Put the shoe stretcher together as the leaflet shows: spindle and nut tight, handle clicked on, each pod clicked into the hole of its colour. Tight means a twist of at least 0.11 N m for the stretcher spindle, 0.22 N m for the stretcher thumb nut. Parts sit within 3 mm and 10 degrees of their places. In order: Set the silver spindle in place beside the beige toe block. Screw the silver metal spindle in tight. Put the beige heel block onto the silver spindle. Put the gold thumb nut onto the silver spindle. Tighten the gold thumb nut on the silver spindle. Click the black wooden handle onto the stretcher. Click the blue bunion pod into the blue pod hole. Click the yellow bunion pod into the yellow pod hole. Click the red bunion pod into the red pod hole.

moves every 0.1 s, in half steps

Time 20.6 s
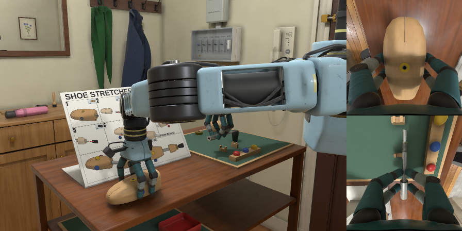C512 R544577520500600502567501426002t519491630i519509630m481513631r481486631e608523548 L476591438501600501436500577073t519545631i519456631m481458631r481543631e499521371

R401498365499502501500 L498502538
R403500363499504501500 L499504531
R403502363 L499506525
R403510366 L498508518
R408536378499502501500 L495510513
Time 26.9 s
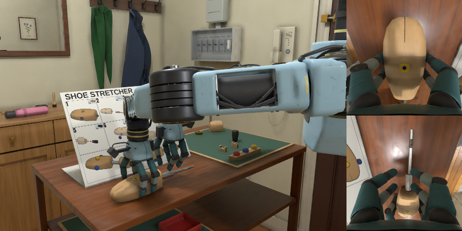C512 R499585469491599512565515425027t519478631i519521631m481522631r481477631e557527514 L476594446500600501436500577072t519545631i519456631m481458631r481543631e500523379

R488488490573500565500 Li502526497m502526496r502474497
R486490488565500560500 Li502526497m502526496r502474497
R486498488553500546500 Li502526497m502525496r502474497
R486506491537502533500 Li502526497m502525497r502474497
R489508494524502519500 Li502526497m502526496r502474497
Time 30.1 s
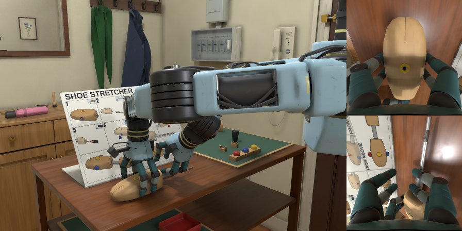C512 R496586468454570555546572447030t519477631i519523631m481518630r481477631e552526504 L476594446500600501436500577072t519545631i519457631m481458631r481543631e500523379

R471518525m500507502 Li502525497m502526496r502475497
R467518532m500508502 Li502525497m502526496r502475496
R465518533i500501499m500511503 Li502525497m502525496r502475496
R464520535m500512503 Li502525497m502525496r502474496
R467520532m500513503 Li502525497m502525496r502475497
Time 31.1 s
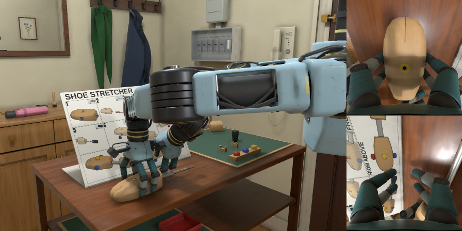C512 R488588477454571554546571446030t519477631i519523630m481530632r481477631e553525507 L476594446500600500436500577072t519545631i519457631m481458631r481543631e500523379

R551478435503500500500m500495499 Li502525497m502525497r502475497
R545502443m500493498 Li502525497m502525497r502475497
R525520465m500493499 Li502525497m502526496r502475497
R506526489 Li502525497m502526496r502475497
R491524503 Li502525497m502525496r502475497
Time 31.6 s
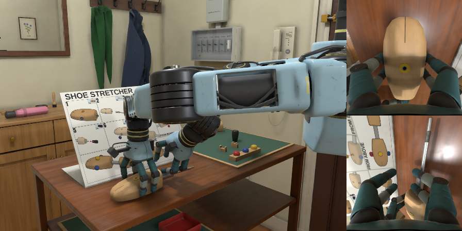C512 R496585468454570555546572447030t519477631i519524631m481522631r481477631e552526504 L476594446500600501436500577072t518545631i519457631m481458631r481543631e500523379

R480522517e501498504 Li502525497m502525496r502475497
R473520526m500506501e501492507 Li502525497m502526496r502475497
R468520530m500508502 Li502525497m502526496r502475497
R468520533m500510503 Li502525497m502526496r502475497
R465522536m500511503 Li502525497m502525496r502475497
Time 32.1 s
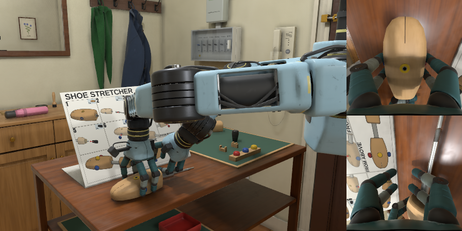C512 R493588472454570554546571447030t519477631i519523631m481516629r481477631e552525505 L476594446500600500436500577072t519545631i519457631m481458631r481543631e500523379

R465522533m500513503 Li502525497m502525496r502475496
R468520530m500513503 Li502525497m502526496r502475496
R475510521m500512502 Li502525497m502526496r502474496
R486490508m500510501 Li502525497m502525496r502475497
R509476483 Li502525497m502525497r502475497
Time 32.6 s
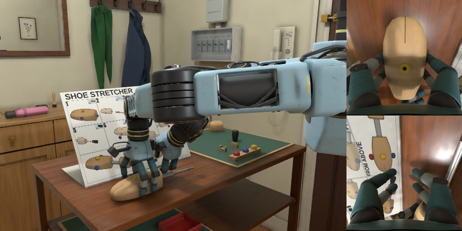C512 R488588477455571553546570446030t519477631i519523631m481528632r481477631e553525506 L476594446500600500436500577072t519545631i519457631m481458631r481543631e500523379

R537466449m500503500 Li502525498m502525497r502474497
R552476433m500495499 Li502525498m502525497r502474497
R545500443m500493499 Li502525497m502525496r502474496
R525520468m500493499 Li502525497m502526497r502474497
R504526490 Li502525497m502526497r502474497
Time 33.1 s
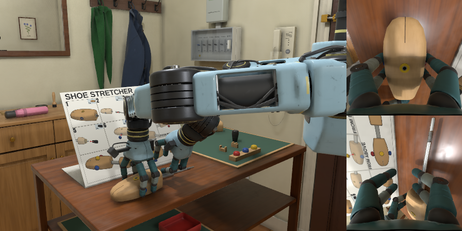C512 R496585468454570555546572447030t519477631i519523631m481523631r481477631e552524503 L476594446500600501436500577072t518545631i519456631m481458631r481543631e500523379

R490524507 Li502525497m502525497r502474497
R480522519 Li502525497m502526497r502474497
R474520528m500506501 Li502525497m502526496r502475497
R472522532m500508502 Li502525497m502526496r502475497
R469522535m500510503 Li502525497m502526496r502475497
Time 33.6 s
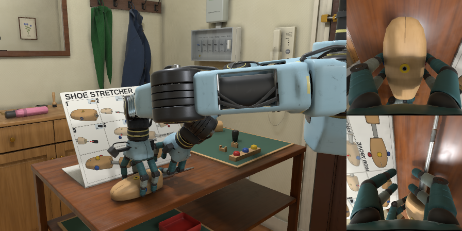C512 R494587471454570554546571447030t519477631i519523631m481517629r481477631e552525504 L476594446500600500436500577072t518545631i519457631m481458631r481543631e500523379

R467524535m500511503 Li502525497m502526496r502475497
R467522532m500513503 Li502525497m502526496r502475497
R468520530m500513503 Li502525497m502526496r502475497
R475510521m500513502 Li502525497m502526497r502474497
R487490510 Li502525497m502526497r502474497
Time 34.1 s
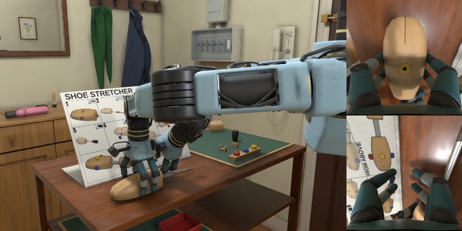C512 R488589477454571553546570446030t519477631i519523631m481525632r481477631e553526506 L476594446500600500436500577072t518545631i519457631m481458631r481543631e500523380

R510476485 Li502525497m502525497r502474497
R539468451 Li502525497m502526497r502474497
R550472439m500496499 Li502525497m502526497r502474497
R536484454m500493499 Li502525497m502526497r502474497
R515494478m500493499 Li502525497m502526496r502475497
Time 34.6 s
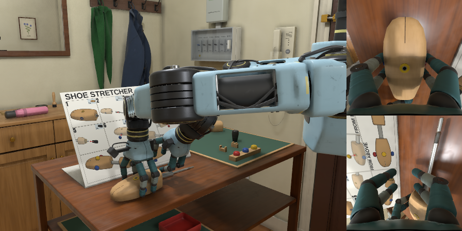C512 R495584470454570554546571447030t519477631i519523631m481528632r481477631e552524505 L476594446500600501436500577072t518545631i519457631m481458631r481543631e500523379

Li502525497m502526496r502475497
Li502525497m502526496r502474497
Li502525497m502525497r502474497
R497506497m500499500 Li502525497m502525497r502474497
R502516490 Li502525497m502525497r502474497
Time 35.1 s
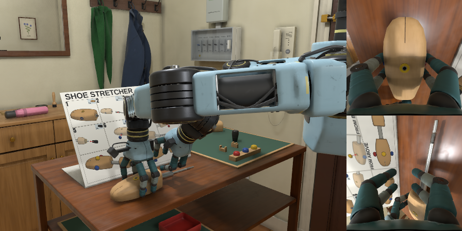C512 R495583469454570555546572447030t519477631i519523631m481524631r481477631e552524504 L476594446500600501436500577072t518545631i519457631m481458631r481543631e500523379

R506528486 Li502525497m502526496r502474496
R503530489 Li502525497m502526496r502474496
R496526498 Li502525497m502525497r502474497
R484522512 Li502525497m502525497r502475497
R475520523m500506502 Li502525497m502526496r502475497
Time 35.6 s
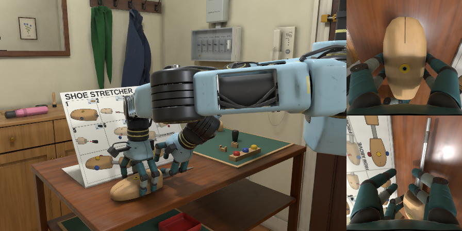C512 R495587469454570555546572447030t519477631i519523631m481517629r481477631e552526503 L476594446500600501436500577072t518545631i519457631m481458631r481543631e500523379

R468520530m500508502 Li502525497m502526496r502475497
R467520532m500510503 Li502525497m502526496r502475497
R465522533m500512503 Li502525497m502525496r502474497
R465522533m500514503 Li502525497m502525496r502474497
R468520530m500515503 Li502525497m502525497r502474497
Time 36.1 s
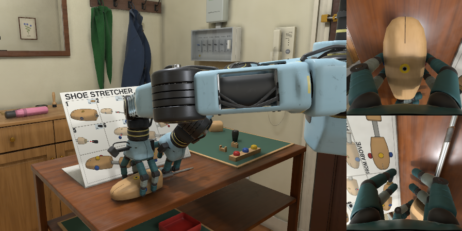C512 R490588475454571554546571446030t519477631i519523631m481519630r481477631e553526505 L476594446500600500436500577072t519545631i519457631m481458631r481543631e500523380

R473516526m500515502 Li502525497m502525497r502475497
R483500517 Li502525497m502525497r502474497
R497482500m500509501e498476504 Li502525497m502525496r502474496
R523470469 Li502525497m502525496r502474496
R548468440m500499500 Li502525497m502525497r502474497
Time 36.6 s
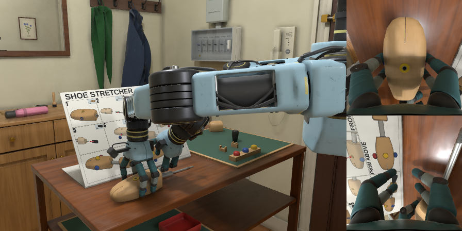C512 R490586475454571554546571447030t519477631i519523631m481532633r481477631e553524506 L476594446501600501436500577072t518545631i519457631m481458631r481543631e500524379

R551488438m500493499 Li502525497m502525497r502475497
R538512453m500491499 Li502525497m502526497r502475497
R516526479m500493499 Li502525497m502526496r502475497
R499526496 Li502525497m502526496r502475497
R486522511 Li502525497m502526496r502475497
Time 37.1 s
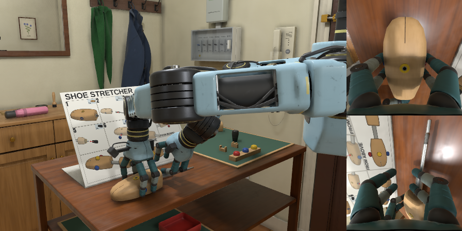C512 R496586468454570555546572447030t519477631i519523631m481518630r481477631e552525503 L476594446500600501436500577072t518545631i519457631m481458631r481543631e500523379

R475520521 Li502525497m502526496r502475497
R470520529m500507502 Li502525497m502526496r502475497
R467520532m500509502 Li502525497m502526496r502475497
R464522535m500511502 Li502525497m502526497r502475497
R465522533m500512503 Li502525497m502526497r502475497
